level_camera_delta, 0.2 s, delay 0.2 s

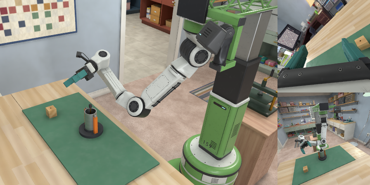R -283 630 1117, -58 22 -78, -55 60 58, 94. Base. Camera 840, 3 51 86, 100 -7 0

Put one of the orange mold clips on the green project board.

R502527499520448519460 B500500500
